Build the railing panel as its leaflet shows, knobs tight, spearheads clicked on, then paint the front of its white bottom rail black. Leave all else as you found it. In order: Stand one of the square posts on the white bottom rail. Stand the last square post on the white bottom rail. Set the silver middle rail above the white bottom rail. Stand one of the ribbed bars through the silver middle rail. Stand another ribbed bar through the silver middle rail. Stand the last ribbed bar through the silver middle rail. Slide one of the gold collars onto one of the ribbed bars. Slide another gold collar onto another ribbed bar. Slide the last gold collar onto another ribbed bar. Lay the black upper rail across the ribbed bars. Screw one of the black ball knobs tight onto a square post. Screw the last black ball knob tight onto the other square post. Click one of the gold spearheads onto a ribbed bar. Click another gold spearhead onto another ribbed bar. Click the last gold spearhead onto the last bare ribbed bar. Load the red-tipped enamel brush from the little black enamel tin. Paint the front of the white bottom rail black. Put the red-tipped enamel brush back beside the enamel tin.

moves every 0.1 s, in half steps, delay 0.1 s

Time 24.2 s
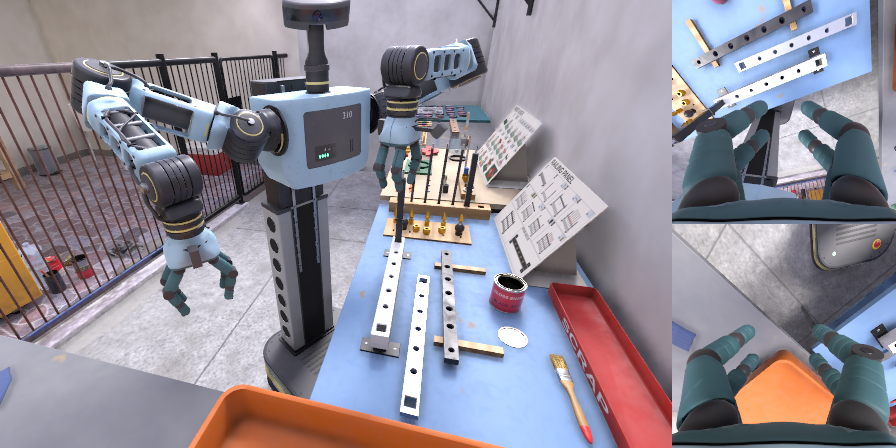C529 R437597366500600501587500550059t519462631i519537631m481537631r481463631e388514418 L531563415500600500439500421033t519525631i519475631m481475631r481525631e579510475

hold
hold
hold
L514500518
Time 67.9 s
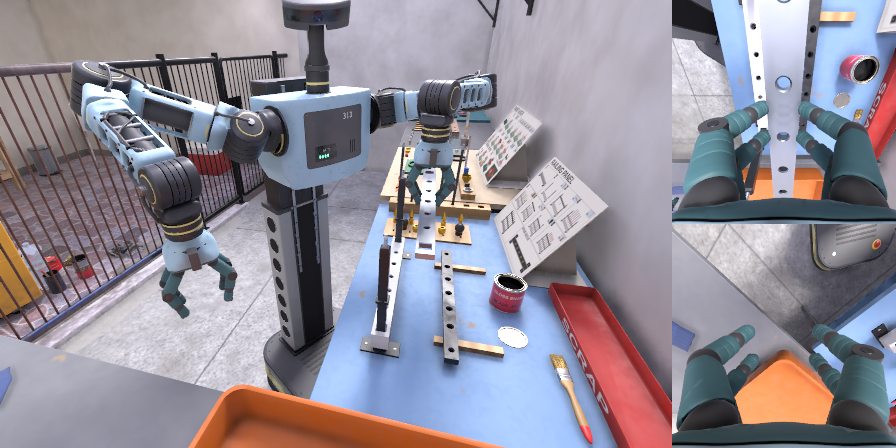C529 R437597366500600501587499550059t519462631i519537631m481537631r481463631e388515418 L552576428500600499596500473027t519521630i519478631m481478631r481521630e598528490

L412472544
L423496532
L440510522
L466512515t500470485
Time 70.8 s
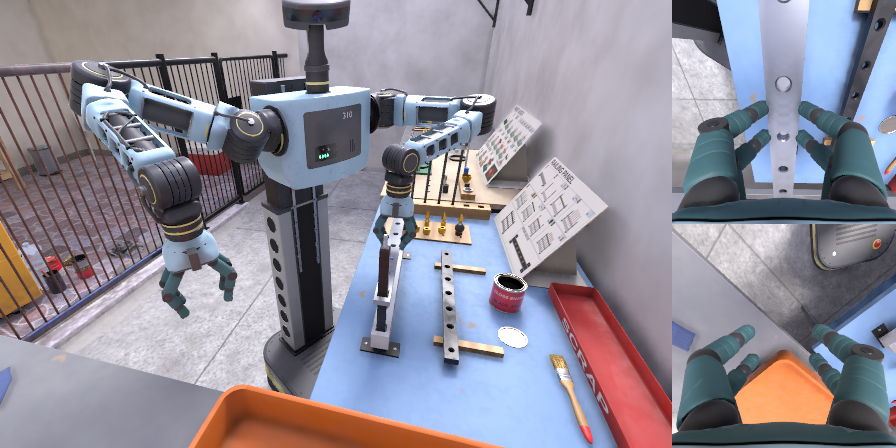C529 R437597366500600501587499550059t519462631i519537631m481537631r481463631e388515417 L536614436498600497596501473027t519521630i519478631m481478631r481521630e596542484

hold
L500496504
hold
L501500503t500477490i500538478m500538478r500464480
Lt500492497i500515495m500515495r500486495
Lt500501500i500499500m500499500r500501500
L499500502500500500500t500503500i500497500m500497500r500503500
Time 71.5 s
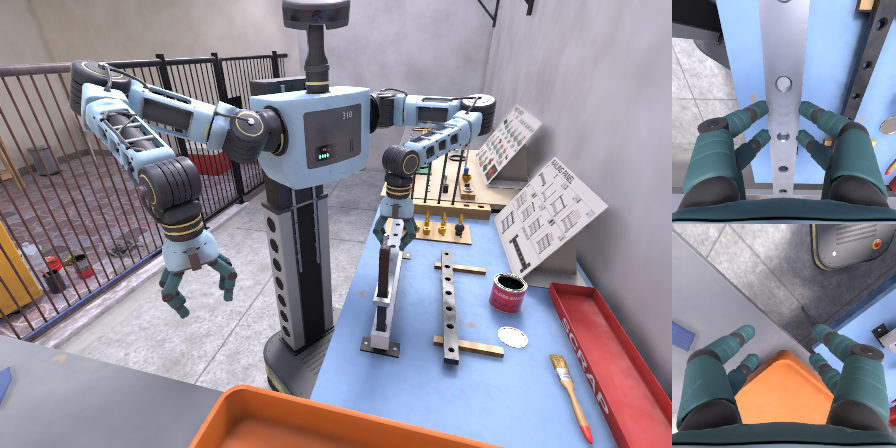C529 R437597366500600501587499550059t519462631i519537631m481537631r481463631e388515417 L536615436498600497596501473028t519522630i519477631m481477631r481522630e596543484

Lt500504500i500495500m500495500r500504500
Lt500511501i500489500m500489500r500511500
Lt500510501m500491500
L500498504t500507501i500494500m500494500
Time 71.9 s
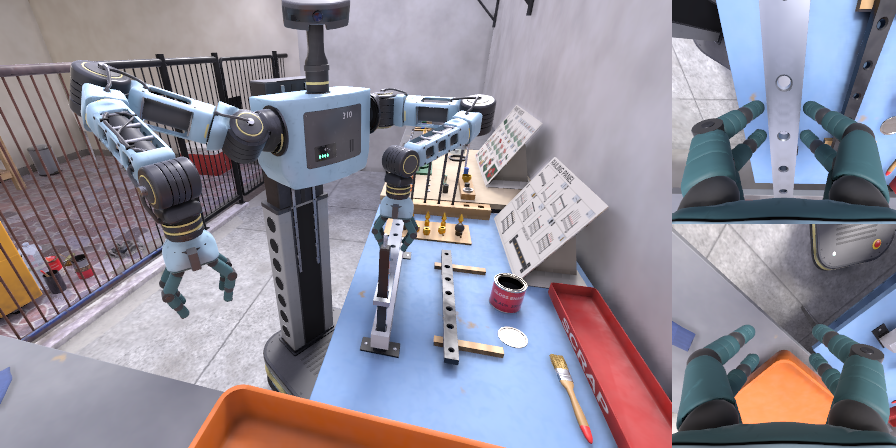C529 R437598366500600501587499550059t519462631i519537631m481537631r481463631e388515417 L536615436498600497596501473044t519530630i519470631m481470631r481529631e596543484

hold
hold
L501498503
L501488503
L501474503m500501500r500500501
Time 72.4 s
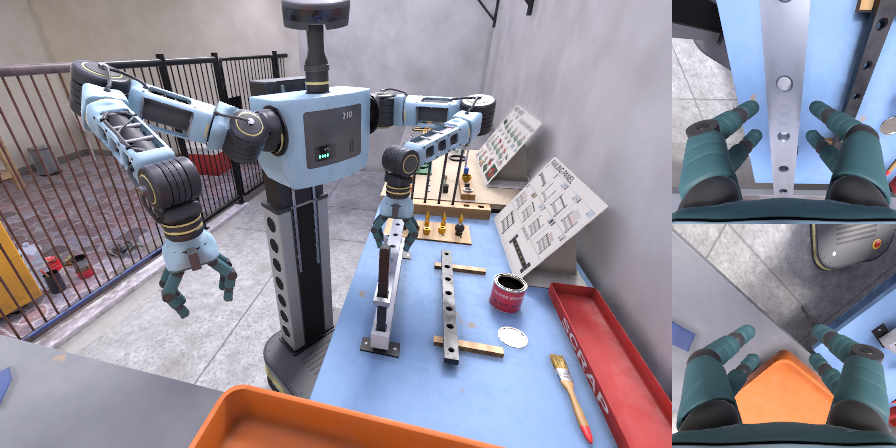C529 R437597366500600501587499550059t519462631i519537631m481537631r481463631e388515417 L536615436498600497596501473052t519534631i519466631m481466631r481534631e596543484

L501454503t500492499i500512498m500512498r500488499
L499438502t500495500i500505500m500505500r500495500
L499428502t500495500i500505500m500504500r500495500
L499428502t500496501i500503501m500503501r500496501
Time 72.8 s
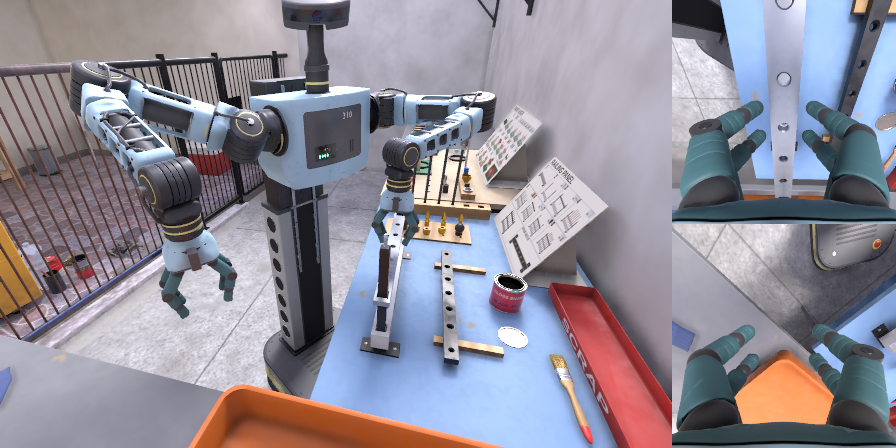C529 R437597366500600501587499550059t519462631i519537631m481537631r481463631e388515417 L536609436498600497596501473041t519529631i519472630m481473630r481528631e597540484

L500438504t500496501i500504501m500504501
L500452504t500498500i500502500m500502500r500498500
L500470504t500490497i500514496m500514496r500486496
Lt500498500i500501500m500502500r500498500
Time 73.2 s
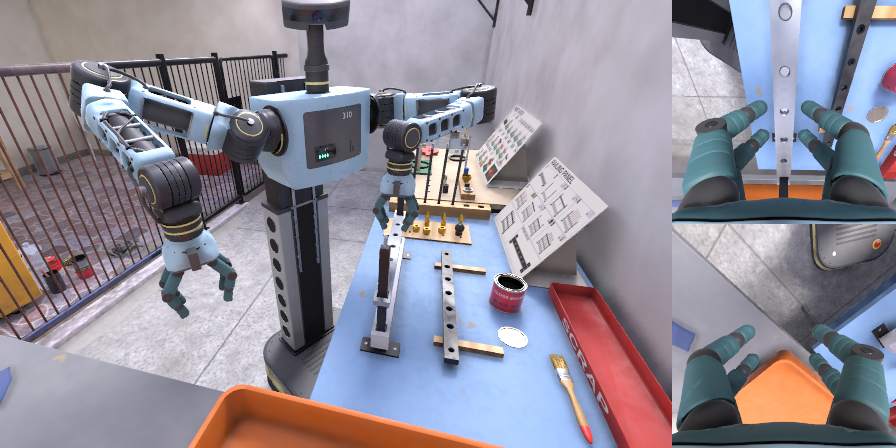C529 R437597366500600501587499550059t519462631i519537631m481537631r481463631e388515417 L536599436498600497596501473034t519525631i519475631m481475631r481525631e597536485

Lt500491498i500512497m500512497r500487497
Lt500503501i500496501m500495501r500505501
Li500496501m500495501r500505501
hold
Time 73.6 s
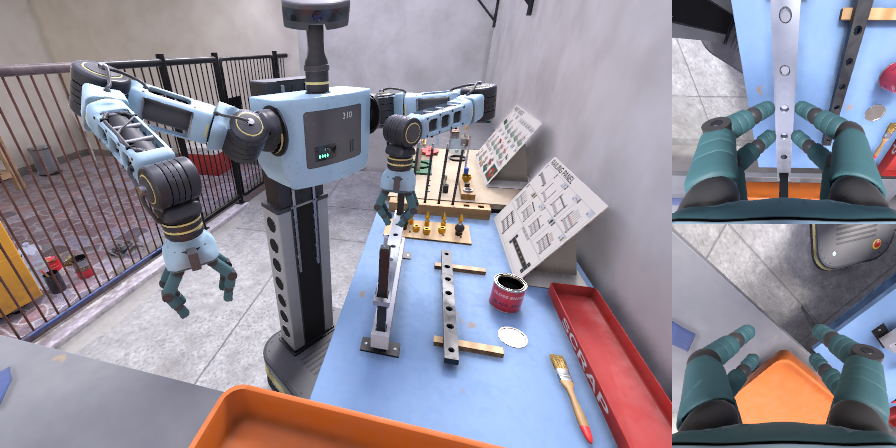C529 R437597366500600501587499550059t519462631i519537631m481537631r481463631e388515417 L536597436498600497596501473019t519518630i519483629m481483629r481516630e597535486

hold
B496497507
B488492518
B479486532
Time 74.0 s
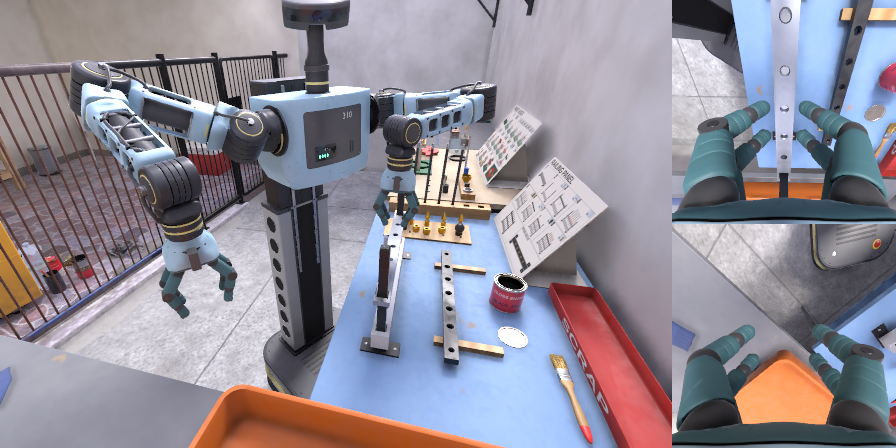C529 R437597366500600501587499550059t519462631i519537631m481537631r481463631e388515417 L536597436498600497596501473029t519523631i519478631m481477631r481523631e596535486

B471481544
B464476556
B458472565
L500500500 B454468572
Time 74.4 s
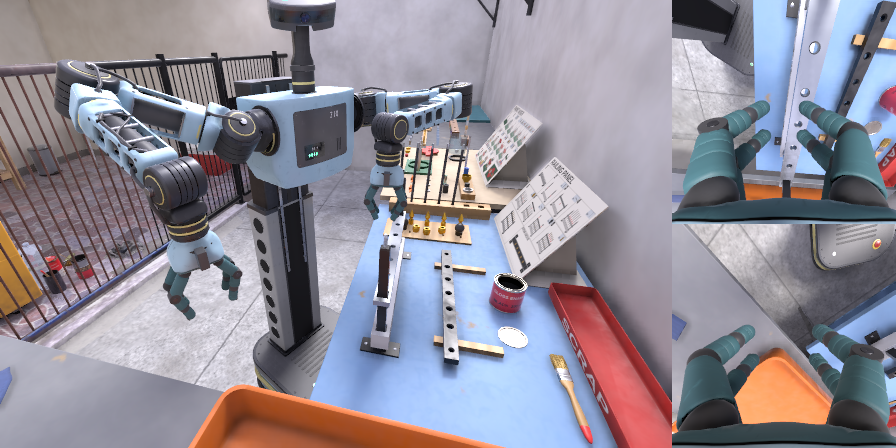C529 R440597365500600501580500560059t519462631i519537631m481537631r481463631e384514410 L529597448498600497599501485029t519523631i519477631m481477631r481523631e583535504

B452466576
B450464579
B450465578
B452466576
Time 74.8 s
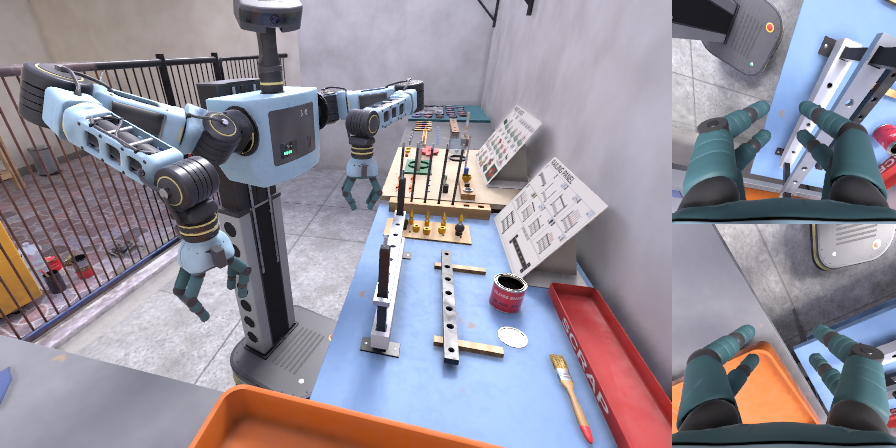C529 R444597364500600501567500574059t519462631i519537631m481537631r481463631e381515396 L516597462499600496600501504029t519523631i519477631m481477631r481523631e554535531

B456469571
B460472563
R502500501 B465476553
B472481542
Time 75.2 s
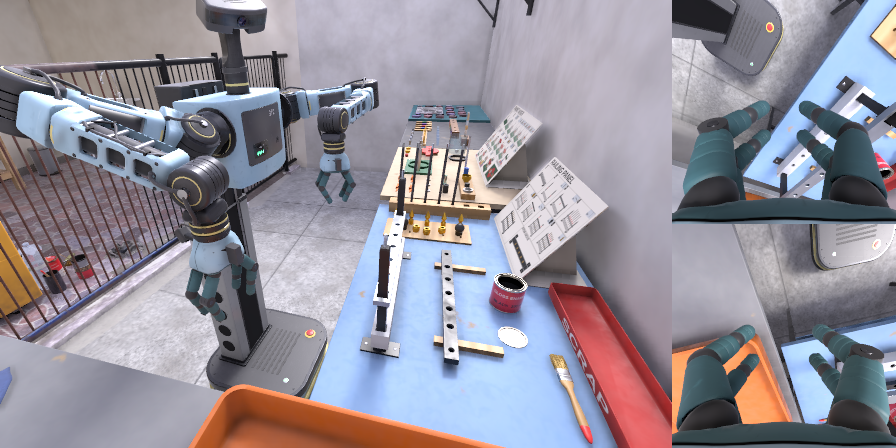C529 R449597364500600501547499588059t519462631i519537631m481537631r481463631e380515382 L496597476500600496596501528029t519523631i519477631m481477631r481523631e522535550

B481488530
B490494517
hold
hold
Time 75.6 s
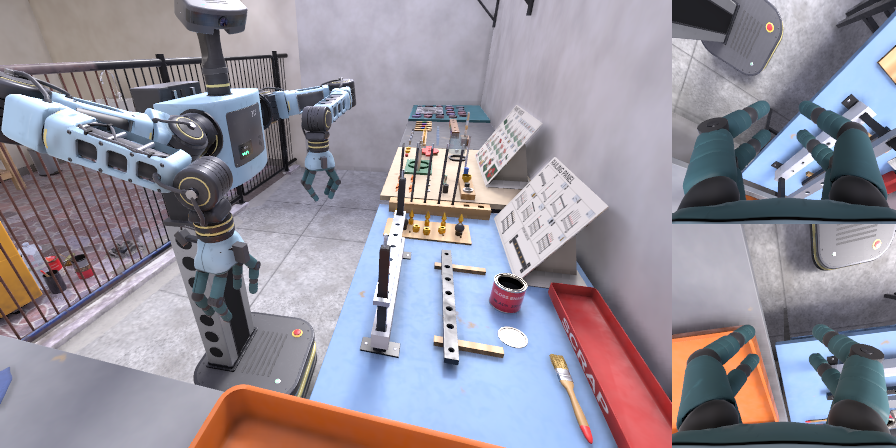C529 R450598365500600501539499592059t519462631i519537631m481537631r481463631e381515376 L486597481501600496593501537029t519523631i519477631m481477631r481523631e506535557

hold
hold
hold
hold
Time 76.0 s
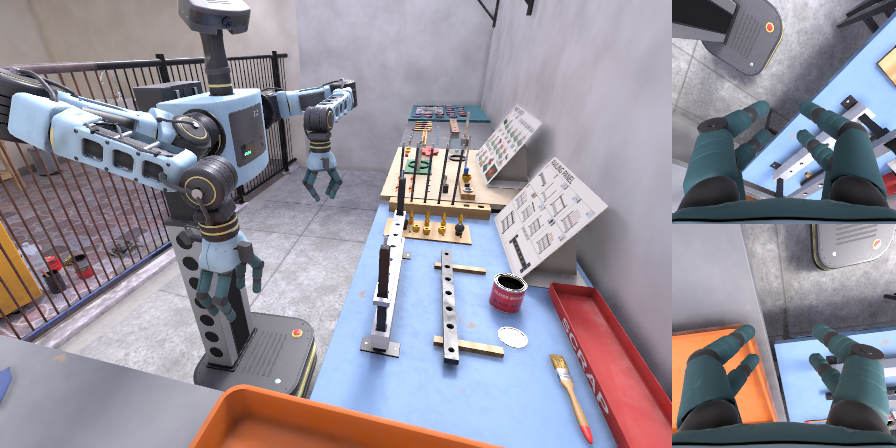C529 R451598365499600501539500592059t519462631i519537631m481537631r481463631e381515376 L488597481500600496593501537029t519523631i519477631m481477631r481523631e506535557

hold
hold
R499502502 L499502502
R497508501e500510500 L497508501e501510498
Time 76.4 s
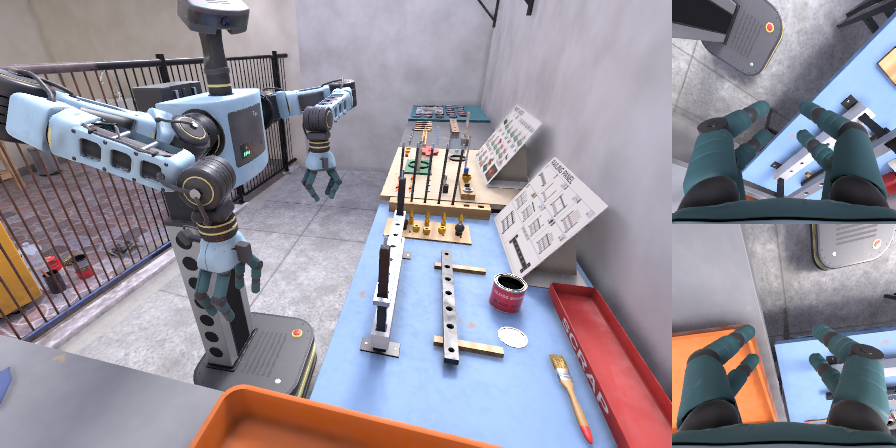C529 R451598365500600501539499592059t519462631i519537631m481537631r481463631e381515376 L487597481500600496593501537029t519523631i519477631m481477631r481523631e506535557

R497512501e500514500 L496514503e500514500
R498510504e500514500 Le500514500
hold
hold
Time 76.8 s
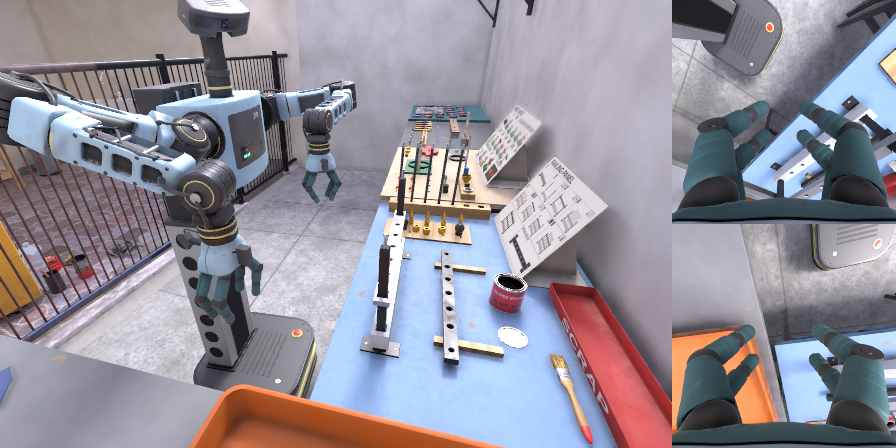C529 R451599365500600501539499592059t519462631i519537631m481537631r481463631e381516376 L487599481500600496593501537029t519523631i519477631m481477631r481523631e506537557

L499500502
R497500501 L499500502
hold
hold
hold
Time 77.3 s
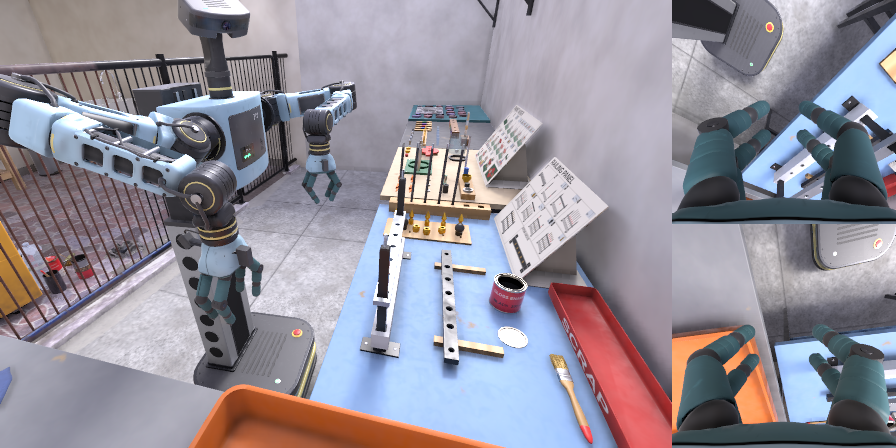C529 R451600365500600501539499592059t519462631i519537631m481537631r481463631e381517376 L487599481500600496593501537029t519523631i519477631m481477631r481523631e506537557

L495500502499500502500
L486500498497504510500
L469500492491508523500
L449498482485514540500
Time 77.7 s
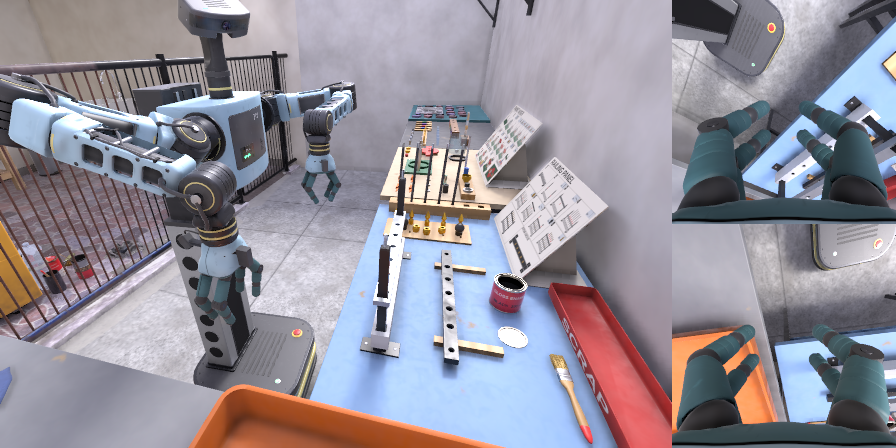C529 R451600365500600501539499592059t519462631i519537631m481537631r481463631e381517376 L486599480498600496593504536029t519523631i519477631m481477631r481523631e506537557

L429490473476518555500
L414478461465522569500
L408456451450522582500
L413430441433518594500
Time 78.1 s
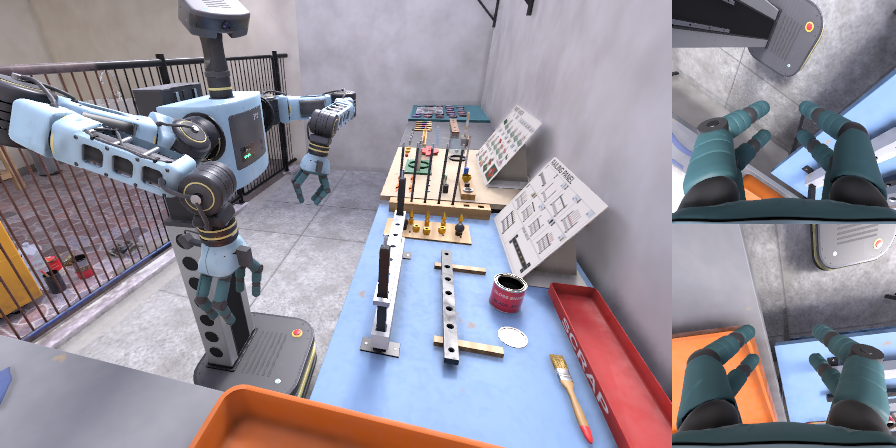C529 R451600365500600501539499592059t519462631i519537631m481537631r481463631e381517376 L475597476468594485591534524029t519523631i519477631m481477631r481523631e506544559

L434402433416508602500e474608545
L472376429400492603500e462614551
L529358434387472601500e448616557
L598356447381444596500e432618563
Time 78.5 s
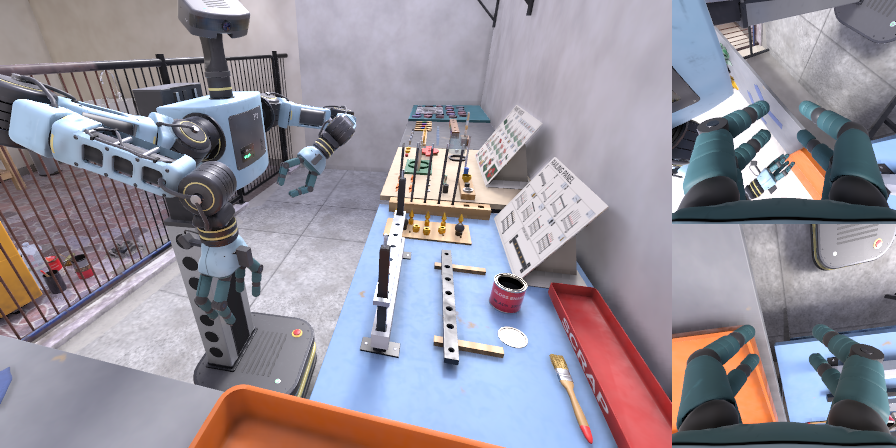C529 R451600365500600501539499592059t519462631i519537631m481537631r481463631e381517376 L464582464427552455560580495030t519523631i519477631m481477631r481523631e503559564

L674376470384414589500e416616569
L745420507398384580500e403610573
L802488556422360571500e388598577
L828564611450344567500e379584577
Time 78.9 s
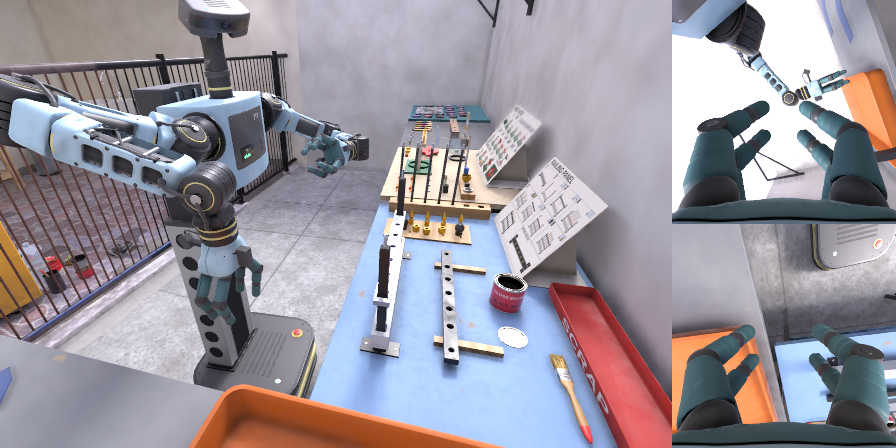C529 R451600365500600501539499592059t519462631i519537631m481537631r481463631e381517376 L490561458449481416530587461030t519523631i519477631m481477631r481523631e493576574

L803606650469352574500e374574564
L743608665472376586500e375572542
L676584666457404595500e378576519
L623550665435426600500e377578497
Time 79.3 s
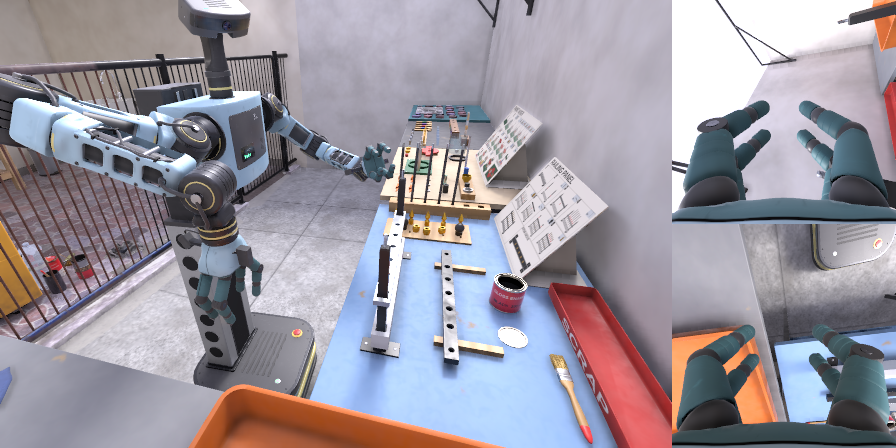C529 R451599365500600501539499592059t519462631i519537631m481537631r481463631e381517376 L536572478528458414522590463030t519523631i519477631m481477631r481523631e475587585

L589528671414440596500e375576482
L568526683404446589500e372570472
L550540697401448581500e370560466
L531560703405448574500e371548465
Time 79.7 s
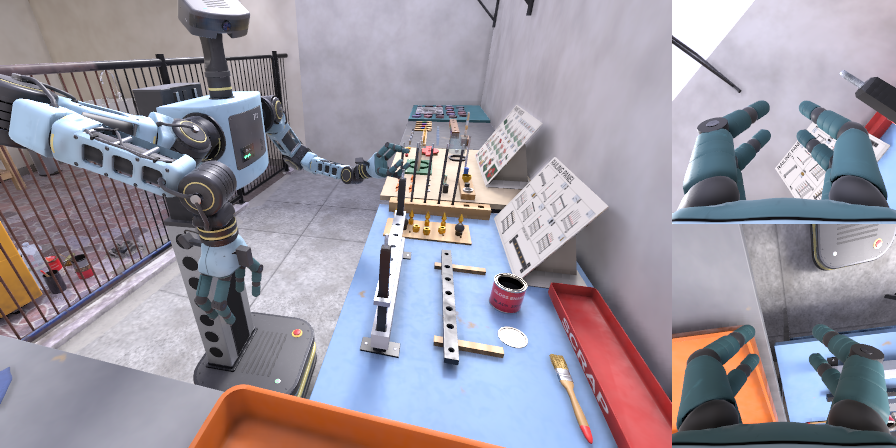C529 R451600365500600501539499592059t519462631i519537631m481537631r481463631e381517376 L552577505573455449496572431030t519523631i519477631m481477631r481523631e458598585

L512578703413450567500e374536466
L493588694422452560500e380524467
R499498502 L478590680432454554500
L467586662442458548500
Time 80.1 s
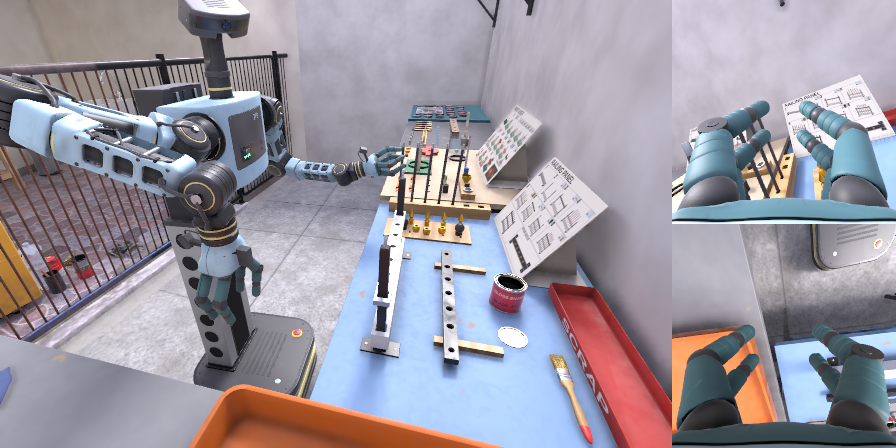C529 R451600365500600501539499592059t519462631i519537631m481537631r481463631e381517376 L555588536595472487497533406030t519523631i519477631m481477631r481523631e439603581

L459578640451464538500e414500476
L458566615458470531500e428496479
L460554592469474523500e442496481
L470538568479480516500e458494486
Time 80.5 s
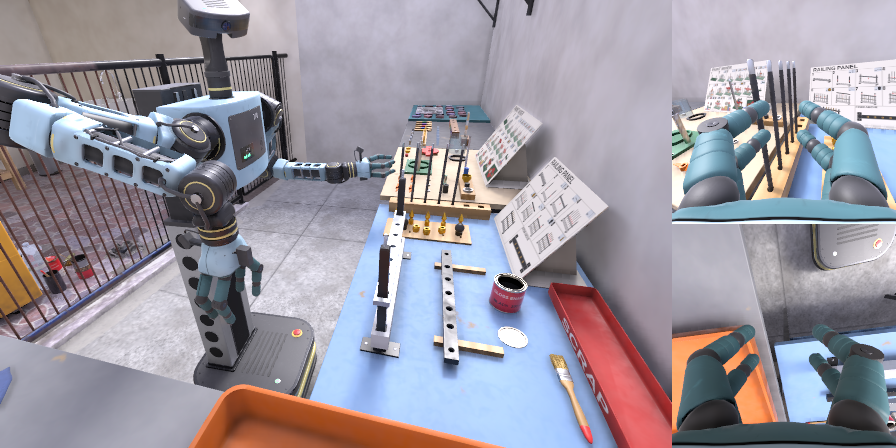C529 R451599365500600501539499592059t519462631i519537631m481537631r481463631e381517376 L550601557599492509510509401030t519523631i519477631m481477631r481523631e425603579

L479524543486486511500e475496492
L489512523e487498494
hold
hold
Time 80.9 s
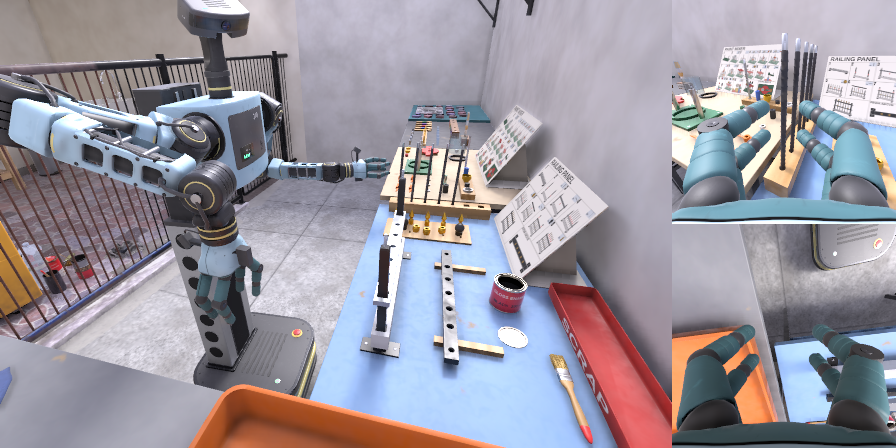C529 R451599365500600501539499592059t519462631i519537631m481537631r481463631e381517376 L547605564599499516516502401030t519523631i519477631m481477631r481523631e419602577

hold
L499500502
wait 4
L512500503
L526500506501500503500
L545500508
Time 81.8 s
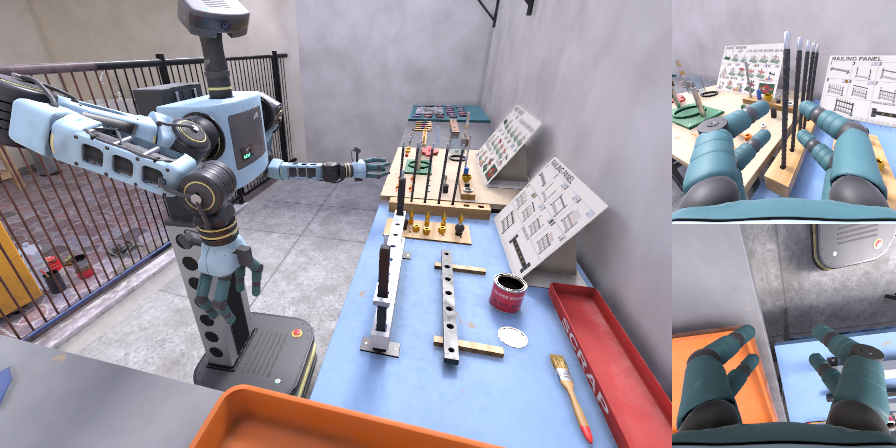C529 R451599365500600501539499592059t519462631i519537631m481537631r481463631e381517376 L547605565599499517517501401030t519523631i519477631m481477631r481523631e419603577

L557500510500500504500
L564500511500500504500
L562500510
L553500510501502503500
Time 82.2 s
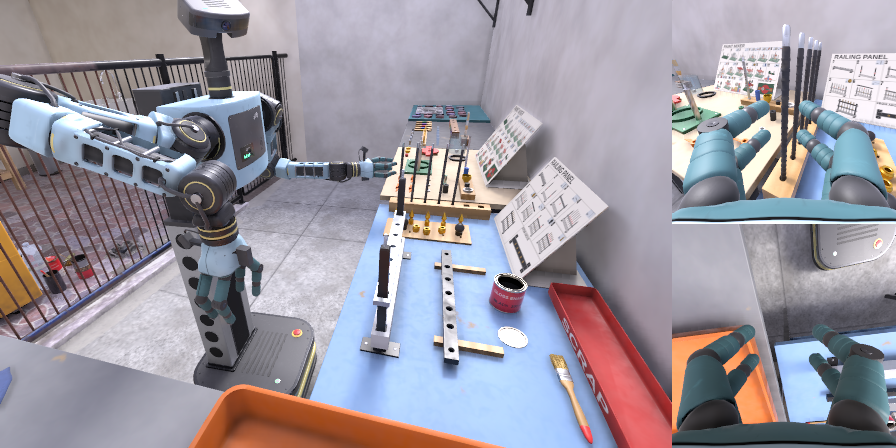C529 R451599365500600501539499592059t519462631i519537631m481537631r481463631e381517376 L555605566599500517517502401030t519523631i519477631m481477631r481523631e428603579

L540500508
L526498506
hold
hold
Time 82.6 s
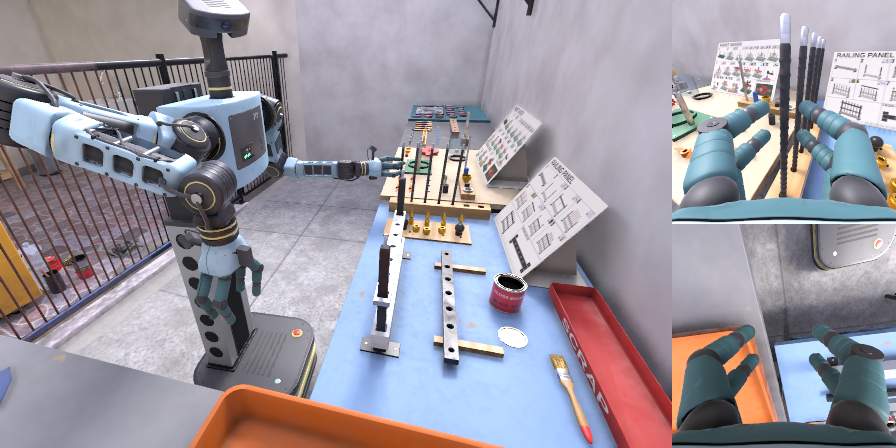C529 R451599365500600501539500592059t519462631i519537631m481537631r481463631e381517376 L562605567599501516516503401030t519523631i519477631m481477631r481523631e435603581

Lt500495500i500504500m500504500r500495500
hold
Lt500495500i500504500m500504500
Lt500495500i500504500m500504500r500495500
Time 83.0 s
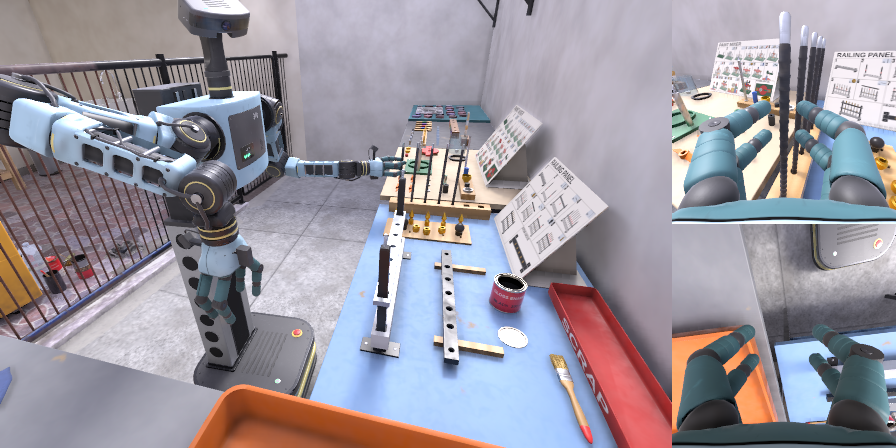C529 R451599365500600501539500592059t519462631i519537631m481537631r481463631e381517376 L563605567599501516516503401024t519520631i519480631m481479631r481520631e436603581

Lt500495500i500504500m500504500r500495500
Lt500495500i500504500m500504500
Lt500495500i500504500m500504500r500495500
L499500502t500495500i500504500m500504500r500495500
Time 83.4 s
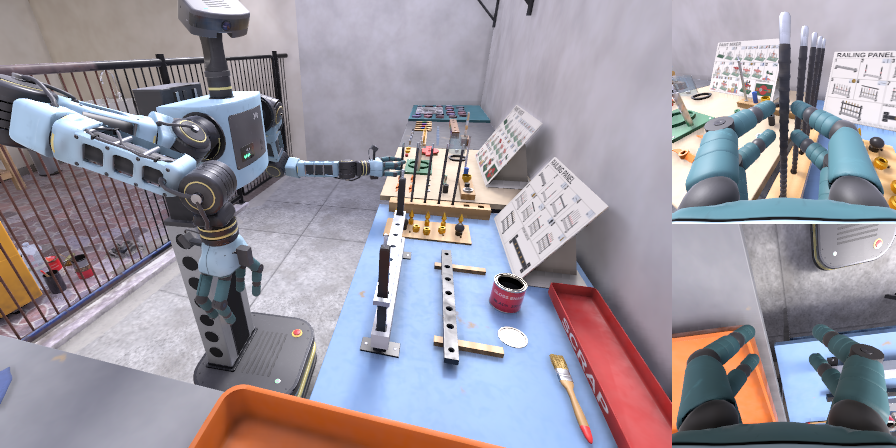C529 R451599365500600501539500592059t519462631i519537631m481537631r481463631e381517376 L563605567599501516516503401014t519514631i519484631m481483631r481515631e436603581

Lt500495500i500504500m500504500r500495500
Lt500501500i500499500m500504500r500495500
Lt500498499i500503499m500502499r500498499
Lt500496498i500506498m500505498r500496498
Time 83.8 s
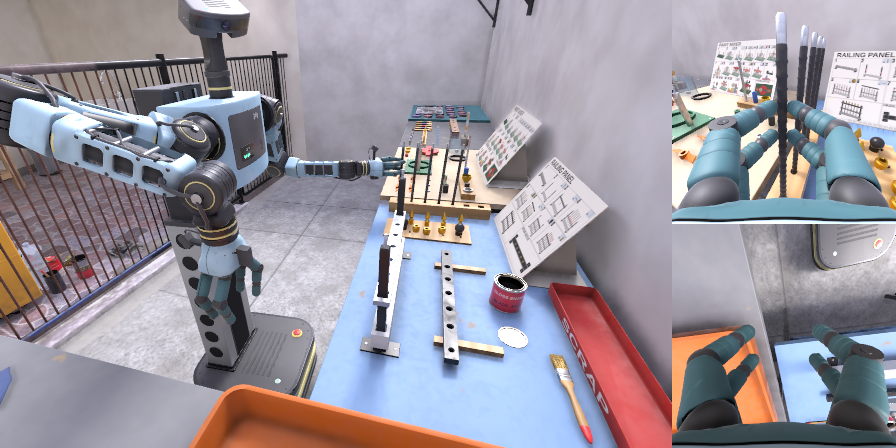C529 R451599365500600501539500592059t519462631i519537631m481537631r481463631e381517376 L563605567599501516516503401010t519511631i519485631m481486631r481511632e436603581

L499496502i500506498
L499484502r500495498
L500468500t500497499
L498446499
L498432499
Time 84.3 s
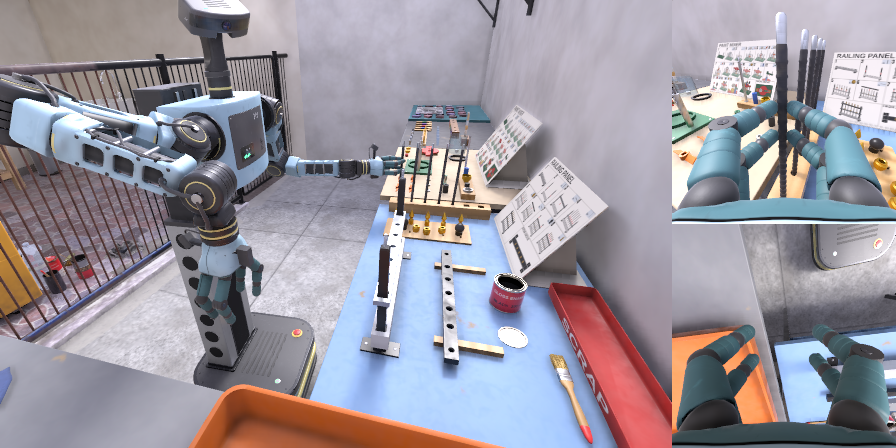C529 R451599365500600501539500592059t519462631i519537631m481537631r481463631e381517376 L563603567599502516516503401007t519510631i519486631m481487631r481511631e436603582

L499432497
L499442497
L498462499
hold
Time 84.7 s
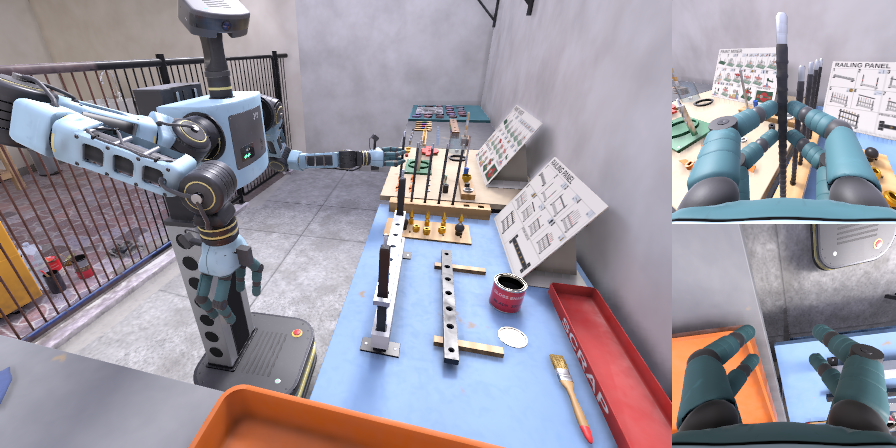C529 R451599365500600501539500592059t519462631i519537631m481537631r481463631e381517376 L563594567599502516516503401007t519510631i519486631m481487631r481511631e439599588

L499490502
hold
hold
hold
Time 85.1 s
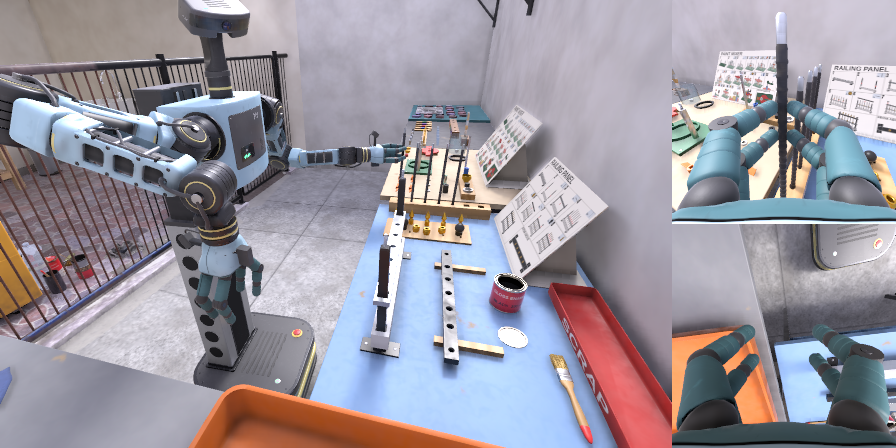C529 R451599365500600501539500592059t519462631i519537631m481537631r481463631e381517376 L564591567599502516516503401007t519510631i519486631m481487631r481511631e440598589

L496480498
L495462493
L486444473500510500500
L477438451500522500500
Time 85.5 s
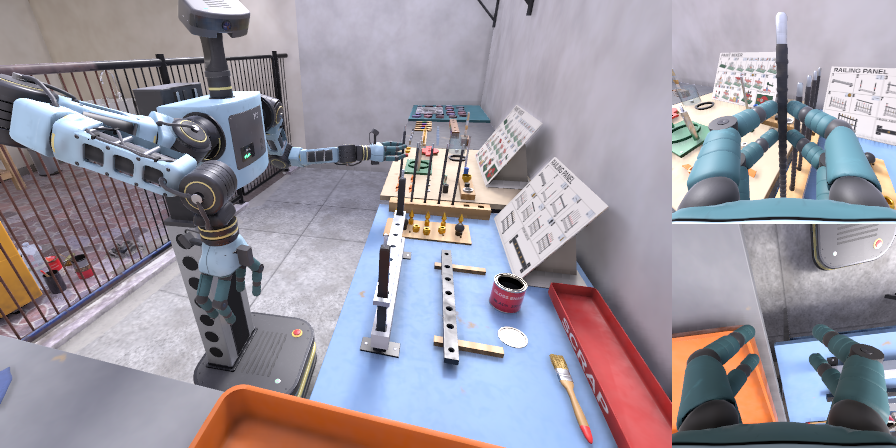C529 R451599365500600501539500592059t519462631i519537631m481537631r481463631e381517376 L563588566599502516516503401007t519510631i519486631m481487631r481511631e440597590

L465442425500536500500
L455446403498546499500
L451452390498552499500e502432556
L447454384498554499500e515412565
